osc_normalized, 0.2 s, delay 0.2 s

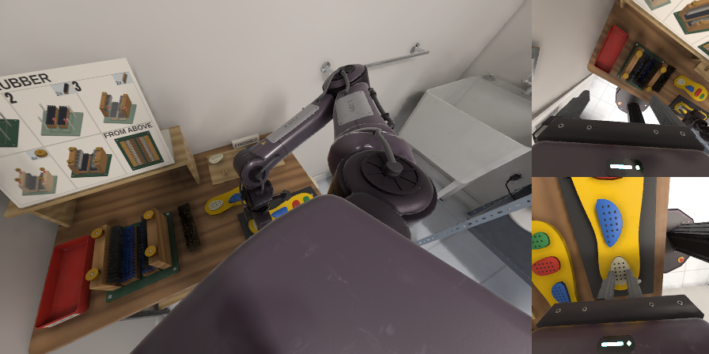R 274 -219 842, 0 0 -100, -89 45 0, 20. L 523 233 1221, 0 0 -100, 0 -100 0, 110. Base. Head -49 54. Camera 103 -55 1447, 38 -44 -82, -75 -66 0

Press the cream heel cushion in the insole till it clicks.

[0.000, 0.000, 0.000, 0.000, 0.000, 0.000, 0.13, 0.000, 0.000, 0.000, 0.000, 0.000, 0.000, -1.00, 0.000, 0.000, 0.000, 0.000, 0.000]
